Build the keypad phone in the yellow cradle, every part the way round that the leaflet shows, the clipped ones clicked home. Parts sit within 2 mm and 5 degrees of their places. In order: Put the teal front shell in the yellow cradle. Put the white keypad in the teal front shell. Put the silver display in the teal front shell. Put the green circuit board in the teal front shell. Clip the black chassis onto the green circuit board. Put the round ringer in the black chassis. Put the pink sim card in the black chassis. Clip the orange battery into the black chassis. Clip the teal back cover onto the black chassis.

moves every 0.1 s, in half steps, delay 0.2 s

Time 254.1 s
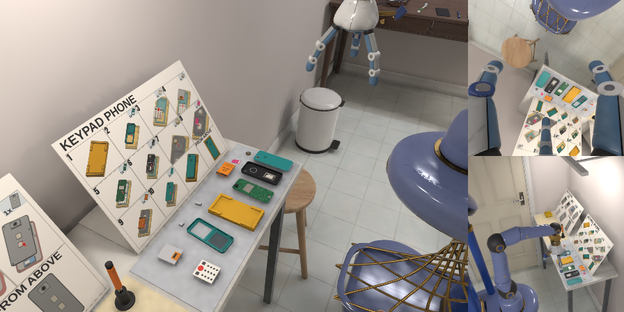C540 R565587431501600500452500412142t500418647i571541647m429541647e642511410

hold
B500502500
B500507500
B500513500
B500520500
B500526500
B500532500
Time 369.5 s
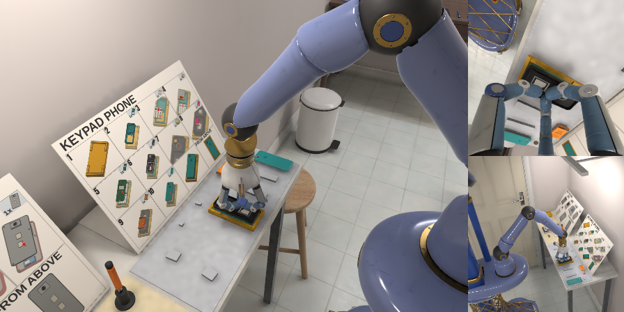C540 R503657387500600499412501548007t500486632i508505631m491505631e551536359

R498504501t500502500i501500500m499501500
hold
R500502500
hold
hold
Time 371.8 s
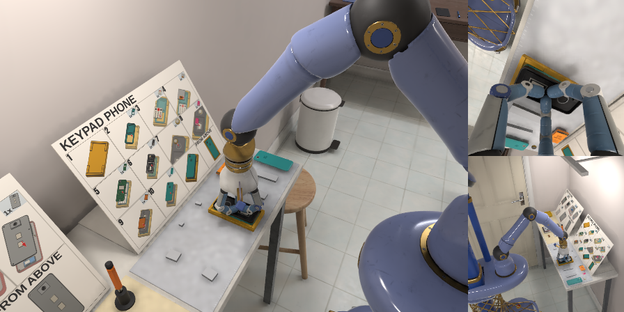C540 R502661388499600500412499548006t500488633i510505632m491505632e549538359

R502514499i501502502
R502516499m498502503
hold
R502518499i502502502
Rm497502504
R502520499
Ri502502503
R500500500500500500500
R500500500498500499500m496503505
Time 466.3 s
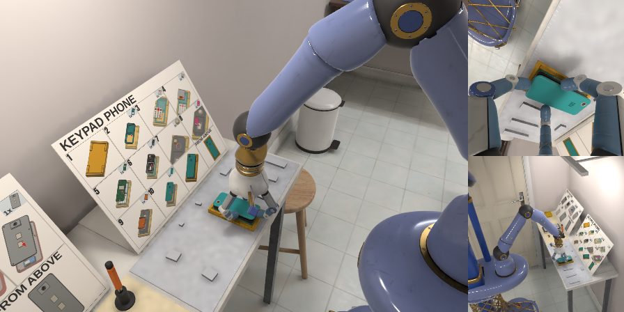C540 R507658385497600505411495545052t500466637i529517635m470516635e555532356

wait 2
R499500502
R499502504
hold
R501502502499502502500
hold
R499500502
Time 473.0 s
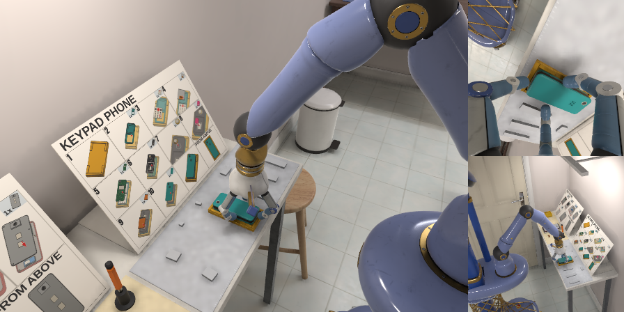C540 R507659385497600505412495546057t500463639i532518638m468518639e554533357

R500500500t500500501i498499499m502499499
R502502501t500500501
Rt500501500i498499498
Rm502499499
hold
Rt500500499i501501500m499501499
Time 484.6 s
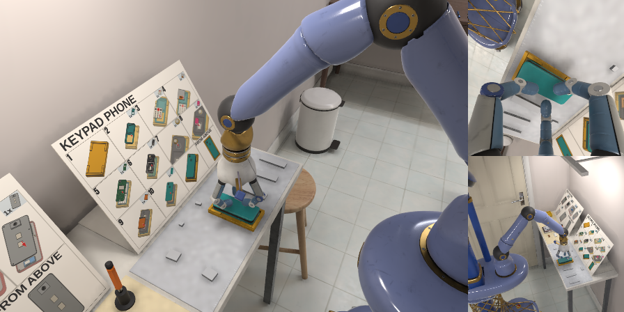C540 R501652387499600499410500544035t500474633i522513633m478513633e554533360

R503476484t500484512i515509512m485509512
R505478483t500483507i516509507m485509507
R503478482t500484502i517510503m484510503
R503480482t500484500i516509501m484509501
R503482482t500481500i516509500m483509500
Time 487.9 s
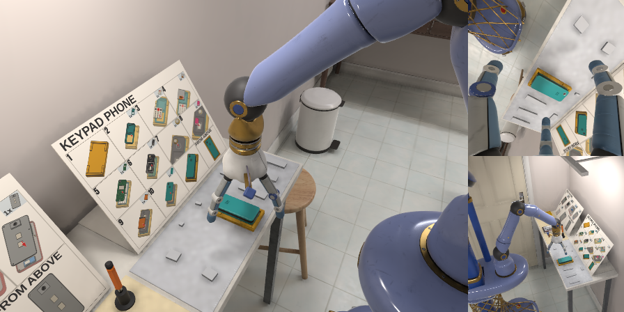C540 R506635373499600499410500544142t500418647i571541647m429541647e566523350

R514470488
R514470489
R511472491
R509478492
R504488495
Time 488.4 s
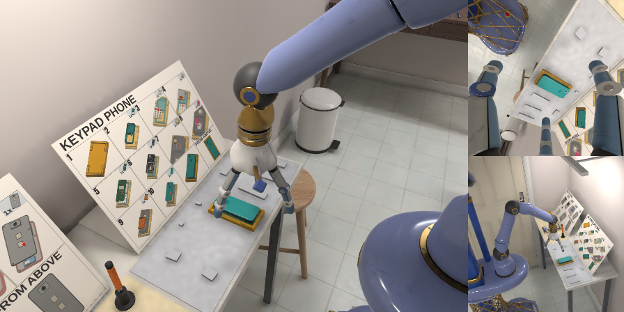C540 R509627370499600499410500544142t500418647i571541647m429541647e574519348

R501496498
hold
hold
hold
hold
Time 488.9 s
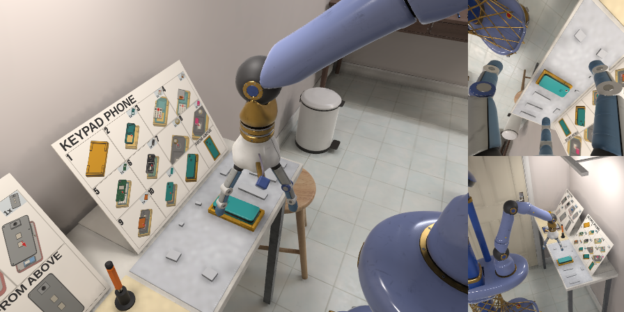C540 R510626369500600499410500544142t500418647i571541647m429541647e575518347

hold
hold
hold
hold
hold
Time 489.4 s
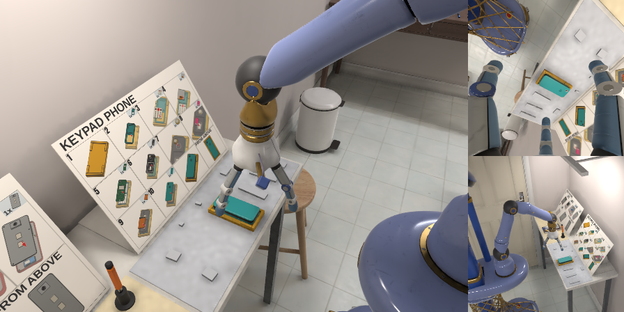C540 R510626369500600499410500544142t500418647i571541647m429541647e575518347

done
